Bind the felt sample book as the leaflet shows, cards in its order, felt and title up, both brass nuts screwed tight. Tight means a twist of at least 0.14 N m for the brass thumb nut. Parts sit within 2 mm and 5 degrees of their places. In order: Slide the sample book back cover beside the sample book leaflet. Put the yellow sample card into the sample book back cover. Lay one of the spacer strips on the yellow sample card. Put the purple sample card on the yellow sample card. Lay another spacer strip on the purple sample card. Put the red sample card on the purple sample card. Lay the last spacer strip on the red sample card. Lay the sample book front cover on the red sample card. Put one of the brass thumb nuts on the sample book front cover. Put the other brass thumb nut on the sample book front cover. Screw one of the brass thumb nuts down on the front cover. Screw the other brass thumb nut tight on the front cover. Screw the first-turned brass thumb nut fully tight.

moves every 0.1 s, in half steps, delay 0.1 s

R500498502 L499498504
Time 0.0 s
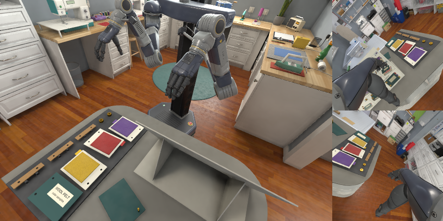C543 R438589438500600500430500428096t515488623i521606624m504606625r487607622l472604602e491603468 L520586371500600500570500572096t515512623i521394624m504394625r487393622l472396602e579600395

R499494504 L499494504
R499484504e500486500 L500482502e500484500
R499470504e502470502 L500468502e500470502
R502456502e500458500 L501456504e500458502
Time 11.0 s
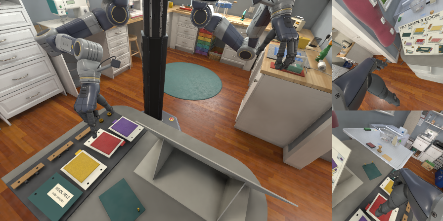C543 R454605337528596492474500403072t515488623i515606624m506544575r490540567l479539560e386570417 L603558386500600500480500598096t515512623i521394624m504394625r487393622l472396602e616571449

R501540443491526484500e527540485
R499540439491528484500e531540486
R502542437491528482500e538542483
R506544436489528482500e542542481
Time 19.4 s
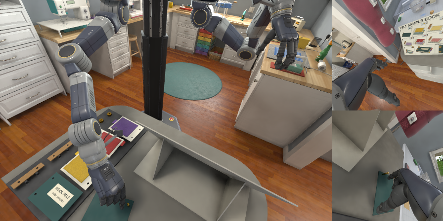C543 R466641291483596477580500440060t514495625i516596626m506544574r490540566l479539559e421570385 L603558386500600500480500598096t515512623i521394624m504394625r487393622l472396602e616572449

R540478491505506495500e540486483
R523494496505504497500e529496489
R506502501e513502496
Re506504499
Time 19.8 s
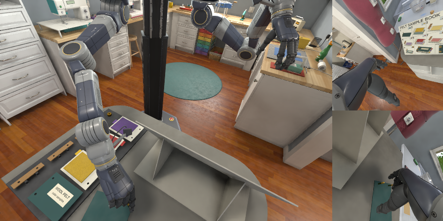C543 R474638289484597482578501437062t515495624i516599626m506544574r490540566l479539559e427567381 L604558386500600500480500598096t515512623i521394624m504394625r487393622l472396602e616572449

R498500502
hold
hold
hold
Ri500501500
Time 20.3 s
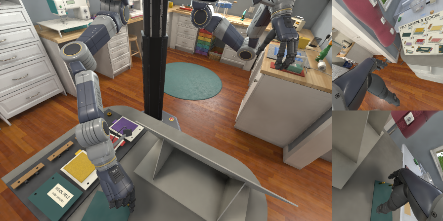C543 R474638289484597481578501437062t515494624i516599626m506544574r490540566l479539559e428567381 L604558386500600500480500598096t515512623i521394624m504394625r487393622l472396602e616572449

Rt500498500i502502499m499501510
Rt500496500i505504499m499510532
Rt500494499i506505499m499539547
Ri506507498m501559538
Rm501551517
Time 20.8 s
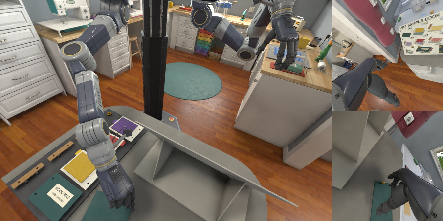C543 R474638289484597481578500437072t515490624i520600626m505554608r490540566l479539559e428567381 L604558386500600500480500598096t515512623i521394624m504394625r487393622l472396602e616572449

Rm501524503
Rm500509499
hold
R502502502t500508501i500493500m500492499
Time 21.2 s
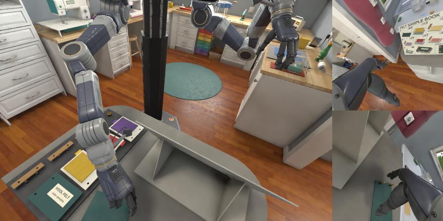C543 R474638289484597481578500437096t515488623i523603625m506604625r490540566l479539559e428567381 L604558386500600500480500598096t515512623i521394624m504394625r487393622l472396602e616572449

R506512503t500511501i500489500m500488500
R507520503t500515501m500488500
R507524503t500512500i500490499m500487500
R506524503t500512500i500490500m500488500
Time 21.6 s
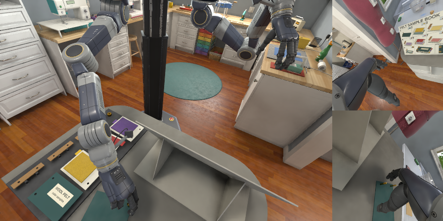C543 R475641289484597481578501437079t515499624i523592625m506594625r490540566l479539559e430568381 L604558386500600500480500598096t515512623i521394624m504394625r487393622l472396602e616572449

R503524505t500504500i500497500m500497500
R501516506t500503500i500497500m500498500
R496504511498502500500t500502500m500499500
R494498523t500507500i500495500m500495500r500500498l500500499
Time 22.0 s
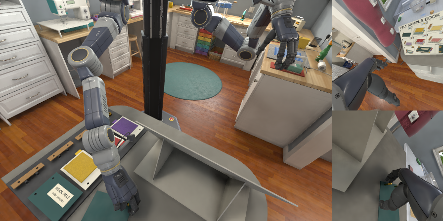C543 R476646290484597482578501437062t515509624i523585625m506586625r490540566l479539559e433571381 L604558386500600500480500598096t515512623i521394624m504394625r487393622l472396602e616572449

R491498535500502498500t500501500i500499500m500499500r499500500l500500501
R492498543500502498500t500505500i500497500m500497500r500500499l500500499e453490513
R493498550500504500500t500498500i501500500m501500500r500500501l500500501e451486513
R493498550t500499500e455488514
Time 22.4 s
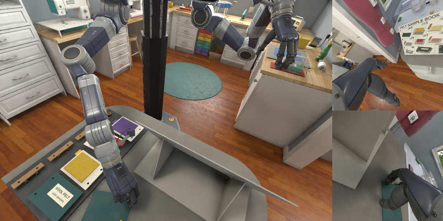C543 R474646297485597481577500436053t515513624i523581625m506582625r490540565l479539559e420569385 L604558386500600500480500598096t515512623i521394624m504394625r487393622l472396602e616572449

R491498549i500501500
R489498549500502500500
R483500548
R480500543m499500500
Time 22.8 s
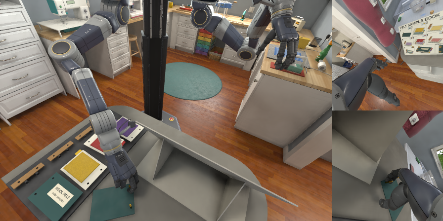C543 R472646307484597481575500434055t515512624i524582625m507583625r490540566l479539560e411568389 L604558386500600500480500598096t515512623i521394624m504394625r487393622l472396602e616572449

R476500538502498500500
R474500532
R471500525500496500500e474494518
R474498520
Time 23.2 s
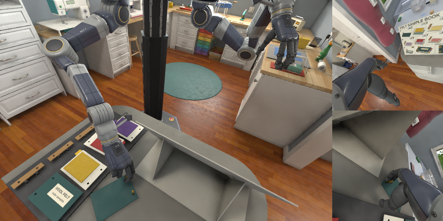C543 R467646315484597481576500435056t515512624i524582625m506583625r490540566l479539560e404568394 L604558386500600500480500598096t515512623i521394624m504394625r487393622l472396602e616572449

R479498514500496500500m501500500
R488498510
R495498505
R502494500m500499500
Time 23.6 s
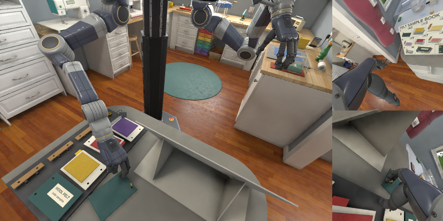C543 R463646317485597481578500437056t515512624i524582625m506583625r490540566l479539560e401567396 L603558386500600500480500598096t515512623i521394624m504394625r487393622l472396602e616572449

R509484498
R513470496
R511456496
R517456483502502498500
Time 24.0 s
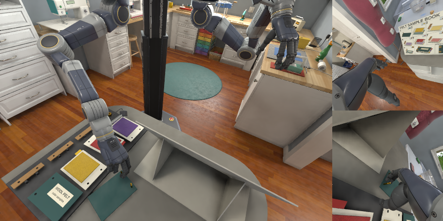C543 R465641316485597481578500437055t515512624i524582625m506582625r490540566l479539560e401565395 L604558386500600500480500598096t515512623i521394624m504394625r487393622l472396602e616572449

R535470464505506495500
R545486456507508495500e553494457
R537498464505508497500e549498467
R523502478503504496500e532502482
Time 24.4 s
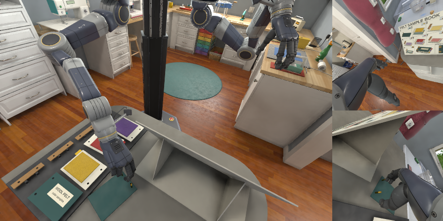C543 R472636309486598485575501434055t515512624i524582625m506582625r490540566l479539560e410563388 L604558386500600500480500598096t515512623i521394624m504394625r487393622l472396602e616572449

R509504494e516506493
R500506502498500500500
hold
hold
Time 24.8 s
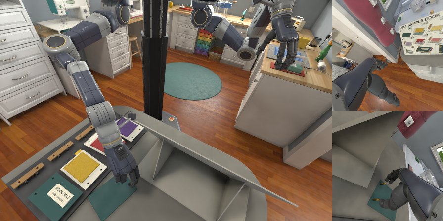C543 R474638307487598486574500433055t515512624i524582625m506582625r490540566l479539560e412564387 L603558386500600500480500598096t515512623i521394624m504394625r487393622l472396602e616572449

hold
R498500502500504500500t500491500i500508500m500508500
R498502502500508500500t500486500i500514500m500514500
R498512502500506500500t500487500m500513500
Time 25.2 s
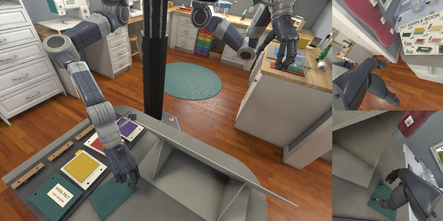C543 R474638307487598486573500431064t515507625i524587625m506586625r490540566l479539560e412564387 L604558386500600500480500598096t515512623i521394624m504394625r487393622l472396602e616572449

R498524502500504500500
R498532502
R500532502
R500530502
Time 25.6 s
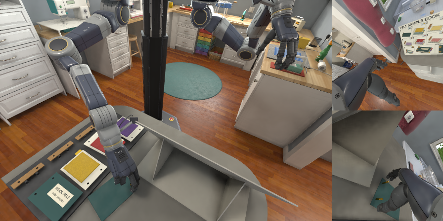C543 R474643307487598487571500429084t515497624i524596625m506596625r490540566l479539560e414568387 L604558386500600500480500598096t515512623i521394624m504394625r487393622l472396602e616572449

R498526502
R497514504
R499504504
hold
